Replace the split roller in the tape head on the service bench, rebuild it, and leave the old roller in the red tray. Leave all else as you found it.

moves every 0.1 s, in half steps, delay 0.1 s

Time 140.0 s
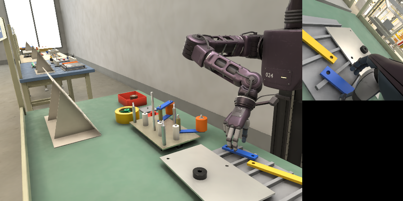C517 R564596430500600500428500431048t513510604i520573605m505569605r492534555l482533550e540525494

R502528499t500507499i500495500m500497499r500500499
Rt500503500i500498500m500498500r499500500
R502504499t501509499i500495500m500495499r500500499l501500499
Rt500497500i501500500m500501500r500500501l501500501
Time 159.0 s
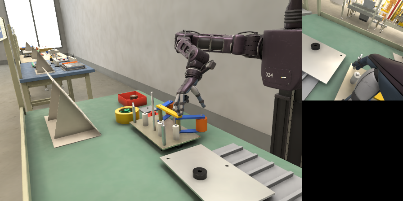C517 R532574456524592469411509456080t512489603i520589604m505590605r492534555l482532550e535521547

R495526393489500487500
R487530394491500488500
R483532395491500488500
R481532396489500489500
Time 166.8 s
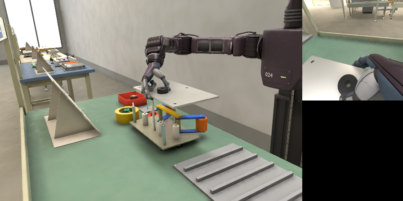C517 R501554460546574451414524455058t512508604i519584605m503574604r492536547l482535542e536524550

R462504601e516514552
R467504588501498497500e517512543
R477504567e511508528
R489498539e505504513
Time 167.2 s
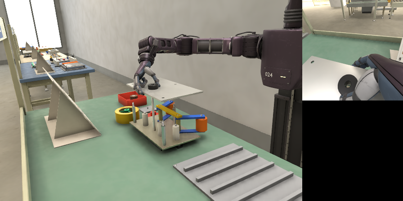C517 R494555478547574451414524454058t512508604i519584605m503574604r492536547l482535542e539527559

R497496514e505498507
R503494501502500499500
R504494499
Rt511553476i497464498m502477496
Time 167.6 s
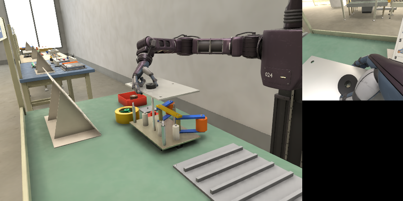C517 R493555480547574451414524454058t512508604i519584605m503573604r492536547l482535542e539527560

R503494501503500497500
hold
R504494499
R504498500502500499500
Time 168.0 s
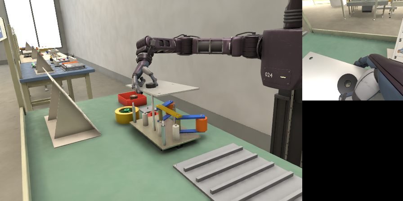C517 R493555480547574452415525454056t514508604i517582604m506572604r492536547l482535542e539526560

R504500500502498499500
R504502500t505553476i499467498m499480497
R504502500
R504504500
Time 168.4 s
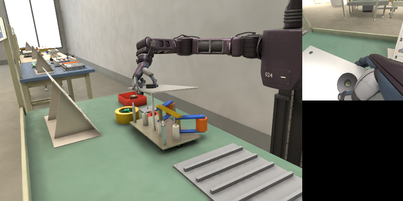C517 R493557480548574453415525454054t515509604i516582604m505572604r492536547l482535542e539527560

R504504500
R504506499
R502506499t506552476i501468498
R503506501
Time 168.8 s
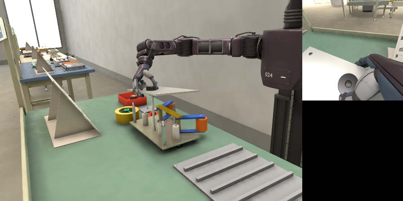C517 R493559480547574453415525454055t514508604i517581604m505571604r492536547l482535542e539528560

R502494499
hold
R501488497
hold
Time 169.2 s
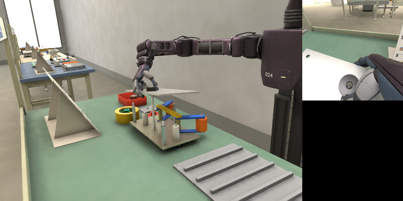C517 R493559480548574453415525454055t509508604i518580604m505571604r492536547l482535542e539528560

hold
hold
hold
R500494500
R500498500t513553477i499470499
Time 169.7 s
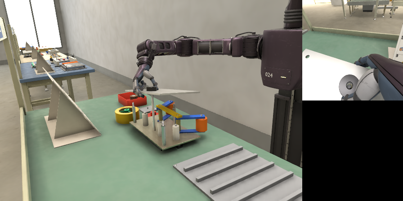C517 R493559480548574453415525454054t508508604i519579604m505571604r492536547l482535542e539528560

R502500499
R502500499
hold
hold
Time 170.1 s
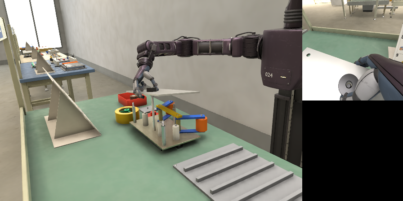C517 R493560480548574453415525454054t512509604i519580604m505571604r492536546l482535542e539529560

R502510499
R502524499
R502536499
R503546501
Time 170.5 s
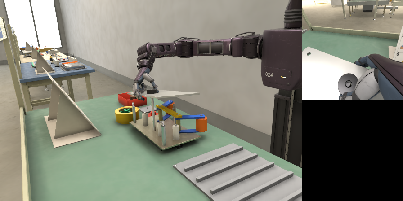C517 R493562480547574452415524454054t516509604i519580604m505570604r492535546l482535542e539530560

R504560499t503552476m500479494
R503570497
R505572496
R490504495501500497500t498552477m500484496
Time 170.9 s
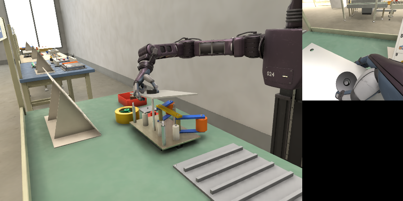C517 R493563481545575452414522454051t523508604i519580604m505565602r492534543l481535542e539531560

R490502495
hold
hold
hold
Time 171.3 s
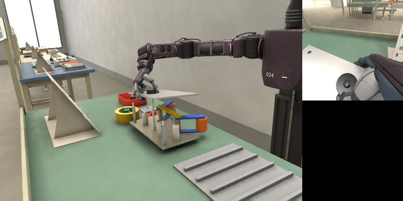C517 R493563480545575452414523454053t518506604i519578605m504565602r492535544l481535542e539531560

R493506498501500497500
R493506498505498496500
R493506498507498497500
R493504498509496496500
R493504498512496498500
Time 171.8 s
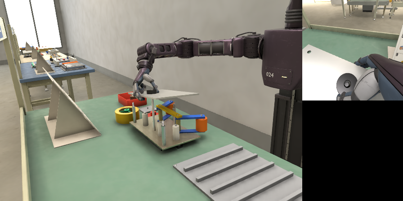C517 R493563480547577456415525454052t517506604i519578605m505565602r492535544l481535542e539530558

R491504499512496498500
R491502499514496497500
R493500498514496497500
R493500498510496498500
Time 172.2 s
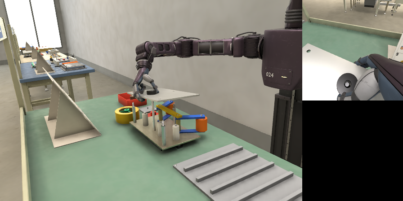C517 R493564480549579463417530453053t516506604i519578605m505566602r492535545l481535542e537529556

R492498501508498499500
hold
hold
R494498500504500499500
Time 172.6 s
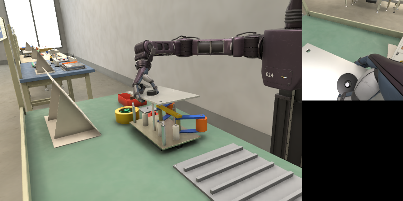C517 R493564480550581469418533454053t516506604i519578605m505566603r492535546l481535542e537528554

R494496500506498500500
R496496500506498500500
R496496500508500499500
R496496500508500499500t506554477i498470498m500483496
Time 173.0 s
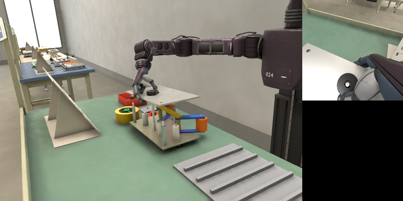C517 R493564480550582472418534454053t515507604i520579605m505567603r492536546l481535542e536527552

R497496499506498500500
hold
R497496499504500499500
hold
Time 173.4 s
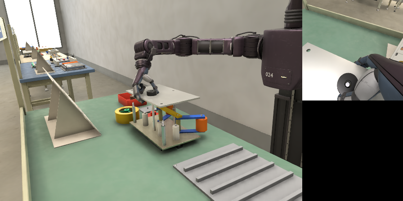C517 R493564480550583475418535454053t516507604i519579605m505567603r492536546l482535542e536526552

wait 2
R498496501
R501498502502500499500
R503502501504500499500t507554476
R504504500
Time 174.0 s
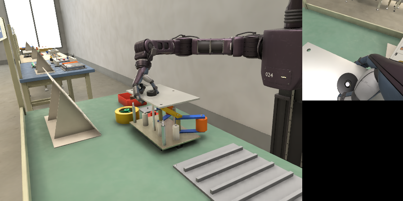C517 R493565481549584476418535455053t516507604i519579604m504567603r492536546l482535542e536526552

R504506500504500499500
R504506500
R504504500t506552478i498468498m500483496
R504504500
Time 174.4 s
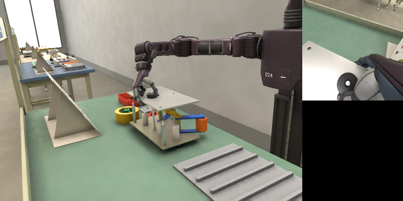C517 R493567481549584477418536455052t517508604i519579604m504566602r492536546l482535542e536527552

R504504500
R504504499e503500501
R504504499e503498501
R504506499
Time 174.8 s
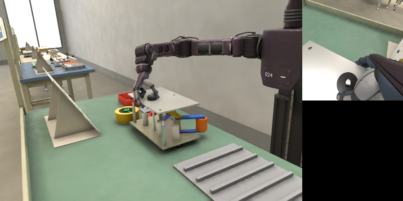C517 R493570481549584477418536455052t519508604i518579604m504566602r492536546l482535542e536528552

R504506500
R502506499
R502504499
R504504499
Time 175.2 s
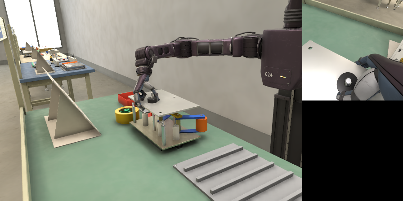C517 R493572481549584477418536455052t519508604i518579604m504566602r492536546l482535542e536529552

R504504500
R504504500
R504504499t503552477
R504504499
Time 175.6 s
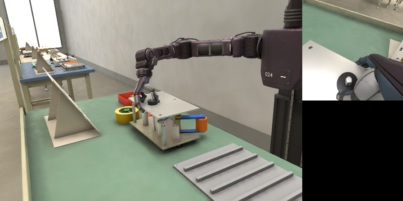C517 R493574481549584477418536455052t519508604i518579604m504566602r492536546l482535542e536530552

hold
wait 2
R503494501
hold
R504494499502496499500
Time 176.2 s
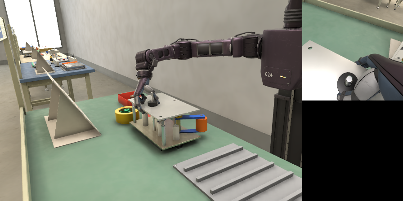C517 R493575481549584477418536455052t518508604i518580604m504566602r492536546l482535542e536530552

R503494497504490500500
R503496497504490500500
R504498499
R504502500
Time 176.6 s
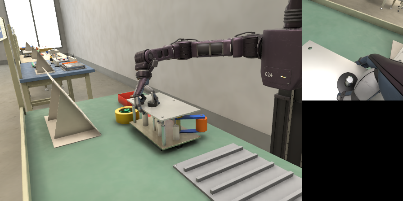C517 R493576480549585481420536452053t518508604i518580604m504566602r492536546l482535542e536530551

R503504501
R502504499
R502504499
R504504499
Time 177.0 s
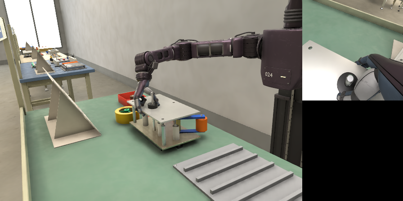C517 R493578480549585481420536452053t518508604i518580604m504566602r492536546l482535542e536531551

R504506500
R504506500
R502506499
R502504499
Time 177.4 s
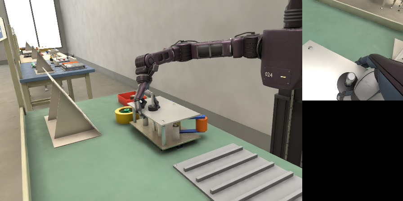C517 R493580481549585481420536452053t518508604i518580604m504566602r492536546l482535542e536532551

R504504499
R504504500
R504504499
R502504499t503553477
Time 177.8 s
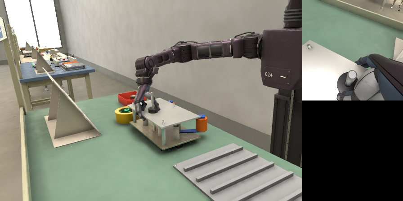C517 R493582480549585481420536452053t518508604i518580604m504566603r492536546l482535542e536533550

R502508499
R502494499
hold
hold
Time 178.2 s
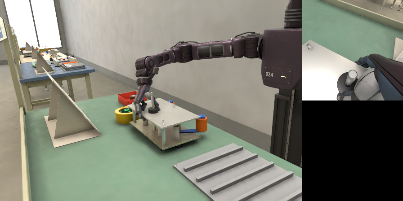C517 R493582480549585481420536452053t518507604i518580604m504566603r492536546l482535542e536533550

hold
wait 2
R504498500500500500500t501535491i499480501m501489498
Rt500506500i500496501m500498500
Rt500498500i500501500m500501500
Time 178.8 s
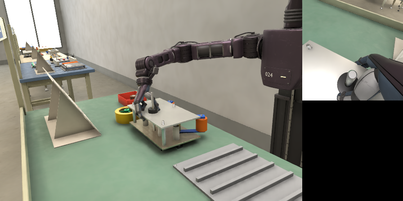C517 R493582480549585481420535452054t518507604i518581604m504567603r492536546l482535542e536533550

Rt500496500i500502500m500503500
Rt500491500i500505501m500507501r500499501l500499501
Rt498480497i500506500m501521501r500499504l501498502
Rt497484498i501504499m502524501r500498508l500499503
